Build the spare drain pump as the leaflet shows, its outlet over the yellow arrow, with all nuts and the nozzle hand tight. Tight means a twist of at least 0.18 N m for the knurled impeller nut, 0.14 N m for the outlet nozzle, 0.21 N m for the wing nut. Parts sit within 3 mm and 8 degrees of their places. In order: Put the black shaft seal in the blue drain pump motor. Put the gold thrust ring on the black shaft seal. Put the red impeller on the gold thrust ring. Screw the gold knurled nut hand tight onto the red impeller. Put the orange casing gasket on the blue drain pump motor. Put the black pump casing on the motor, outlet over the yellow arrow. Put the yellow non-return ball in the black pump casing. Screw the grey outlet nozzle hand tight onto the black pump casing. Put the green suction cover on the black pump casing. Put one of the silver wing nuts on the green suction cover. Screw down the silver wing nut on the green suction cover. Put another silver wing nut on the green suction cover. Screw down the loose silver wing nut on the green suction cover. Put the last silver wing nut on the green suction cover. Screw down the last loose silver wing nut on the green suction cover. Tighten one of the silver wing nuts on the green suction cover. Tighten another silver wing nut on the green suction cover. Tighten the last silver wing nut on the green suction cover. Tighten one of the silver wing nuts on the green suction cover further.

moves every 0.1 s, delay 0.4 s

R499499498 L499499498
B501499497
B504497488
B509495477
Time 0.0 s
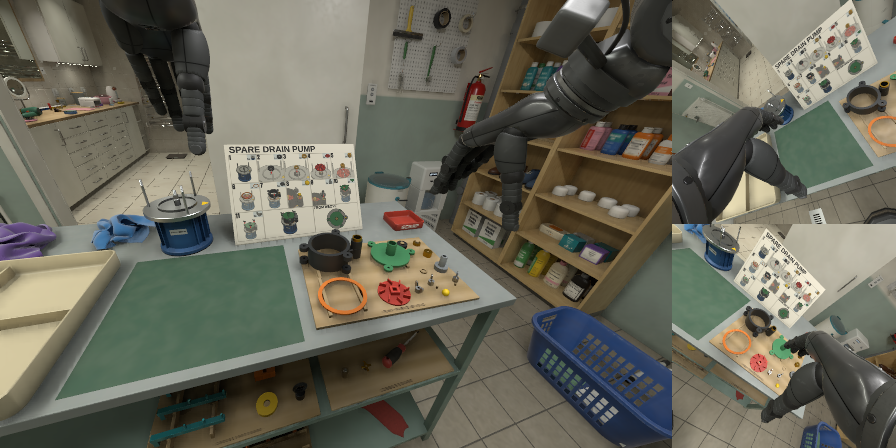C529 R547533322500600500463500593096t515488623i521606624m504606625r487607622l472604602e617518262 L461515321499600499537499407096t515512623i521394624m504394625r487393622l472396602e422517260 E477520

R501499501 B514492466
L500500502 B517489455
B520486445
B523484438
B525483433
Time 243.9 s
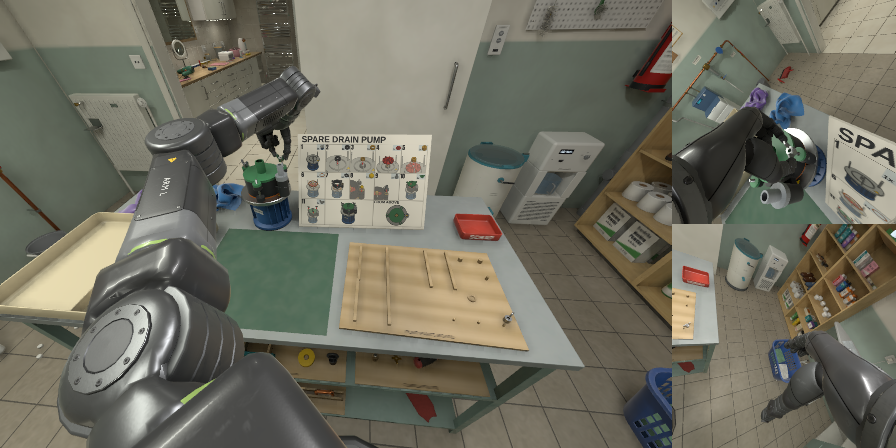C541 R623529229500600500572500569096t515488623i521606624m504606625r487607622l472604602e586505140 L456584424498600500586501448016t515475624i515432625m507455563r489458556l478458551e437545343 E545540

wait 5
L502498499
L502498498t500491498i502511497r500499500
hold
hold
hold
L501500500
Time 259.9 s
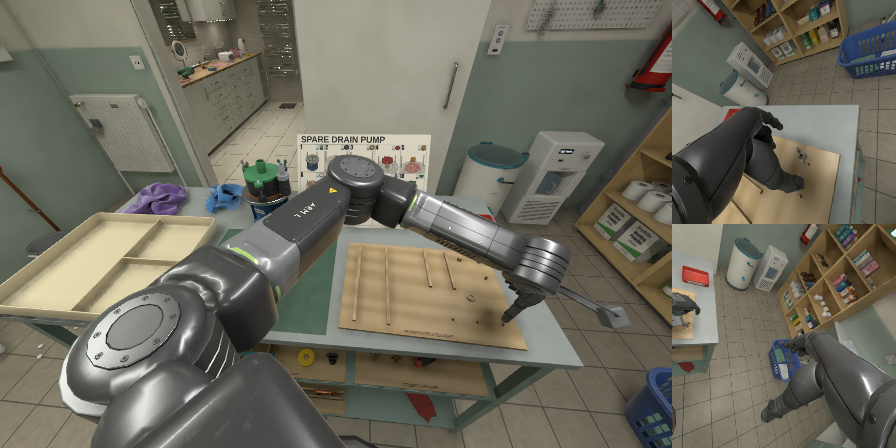C541 R623529229500600500572500569096t515488623i521606624m504606625r487607622l472604602e586505140 L596622316499600501419500442057t515502624i515404625m507457574r490460566l478461560e505559336 E545540

L498499501
L497499501
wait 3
L499504500t500493500i500507500
L498510499500501500500t500488500i500513500
L498512499t500487500i500513500
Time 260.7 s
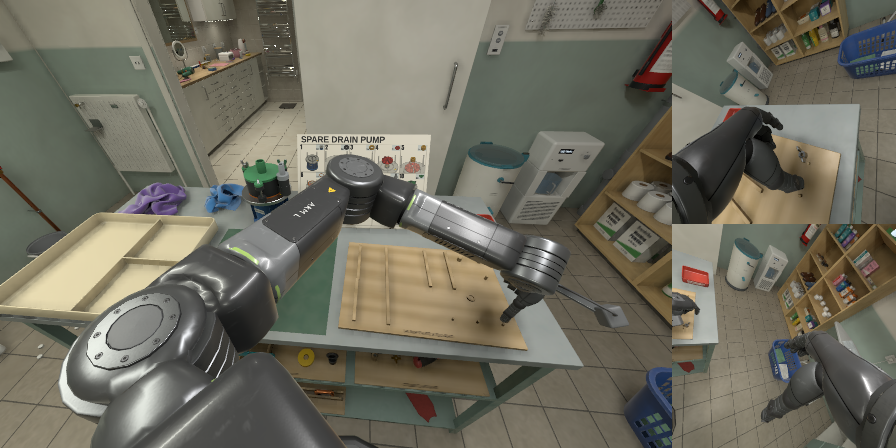C541 R623529229500600500572500569096t515488623i521606624m504606625r487607622l472604602e586505140 L596622316499600501419500442057t515502624i515404625m507457574r490460566l478461560e504559336 E545540

L499511500t500488500i500513500
L499512500t500499500i500502500
L499512500t500495500i500505500m500500499r500500499l500500499
L499510500500500500500t500500501i500502500m500500501r500499500l501500500
L499508501t500496500i500505500r500499500
Lt500496500r500500501
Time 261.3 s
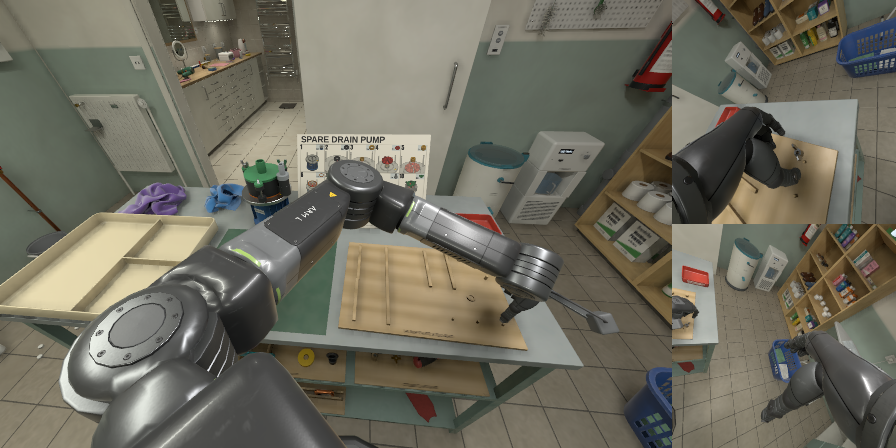C541 R623529229500600500572500569096t515488623i521606624m504606625r487607622l472604602e586505140 L596627316499600501418500443036t515489624i515419625m507457574r490460566l478461560e505562335 E545540

hold
Li500503500m500500499r500500499
Lt501493499i501508499m500500497r500500497l500499498
L499499500t500499500i500501500m499500500r500500499l500499500
Li500497500m500500501r500500501
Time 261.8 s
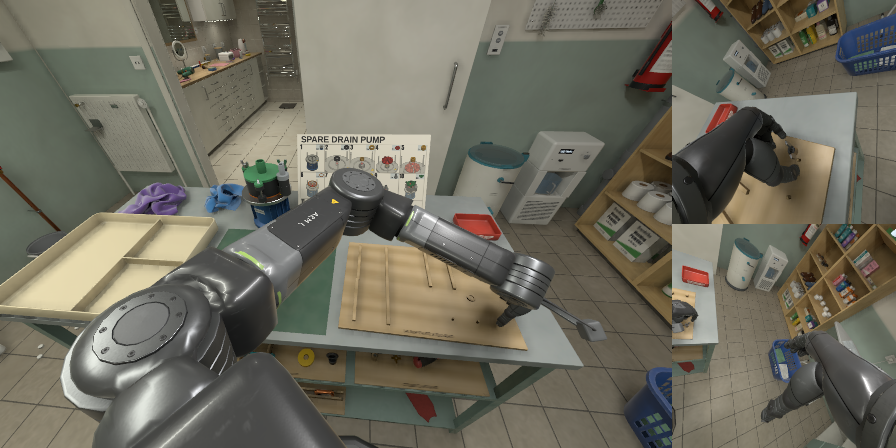C541 R623529229500600500572500569096t515488623i521606624m504606625r487607622l472604602e586505140 L596632316499600501418499443029t515485625i515424625m507457575r490459566l479461560e505565335 E545540

Ll500500501
hold
hold
L499500499
Le502498499
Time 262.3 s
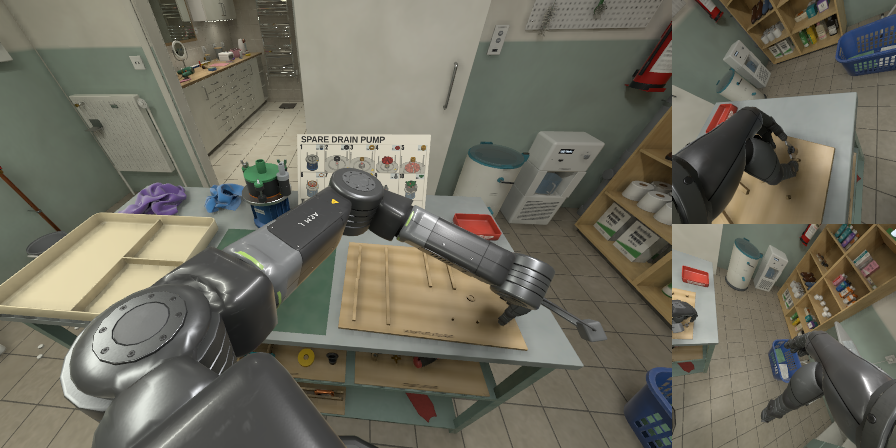C541 R623529229500600500572500569096t515488623i521606624m504606625r487607622l472604602e586505140 L596632316499600501418500443024t515480624i516427625m506457574r490460565l479460559e505565335 E545540

L500500499
hold
hold
hold
Lt500494500i500505500
Li500510500
